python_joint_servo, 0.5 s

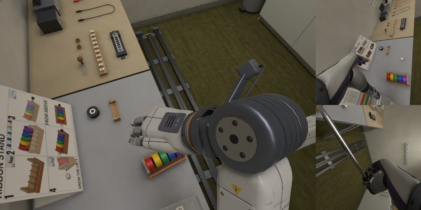R joints 11 38 -37 116 -12 -111 51, 415 -342 142, -27 -47 -84, 87 -50 0, 13, tips 16 32 124, 25 61 125, 4 60 124, -9 40 58, -19 35 60. L joints 67 -8 -42 80 15 -108 45, 621 -65 438, 0 0 -100, -100 0 0, 96, tips 15 12 123, 21 -106 124, 4 -106 125, -13 -107 122, -28 -104 102. Torso joints 800. Base. Camera 572 50 814, 23 -41 -88, -90 -43 -4
right.servo_j([0.187, 0.661, -0.649, 2.025, -0.201, -1.938, 0.882])
right.gripper.move(0.013)
right.move_thumb(0.016, 0.032, 0.124)
right.move_index(0.025, 0.061, 0.125)
right.move_middle(0.004, 0.060, 0.124)
right.move_ring(-0.009, 0.040, 0.058)
right.move_little(-0.019, 0.035, 0.060)
left.servo_j([1.175, -0.138, -0.726, 1.397, 0.261, -1.877, 0.782])
left.gripper.move(0.096)
left.move_thumb(0.015, 0.012, 0.123)
left.move_index(0.021, -0.106, 0.124)
left.move_middle(0.004, -0.106, 0.125)
left.move_ring(-0.013, -0.107, 0.122)
left.move_little(-0.028, -0.104, 0.102)
torso.move(0.800)
base.move(0.000, 0.000, 0.000)

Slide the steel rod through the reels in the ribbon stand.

right.servo_j([0.226, 0.551, -0.634, 1.748, -0.223, -1.778, 0.972])
right.gripper.move(0.000)
right.move_thumb(0.019, 0.069, 0.106)
right.move_index(0.021, 0.041, 0.117)
right.move_middle(0.005, 0.043, 0.116)
right.move_ring(-0.010, 0.041, 0.058)
right.move_little(-0.018, 0.035, 0.060)
left.servo_j([1.174, -0.138, -0.726, 1.399, 0.261, -1.879, 0.782])
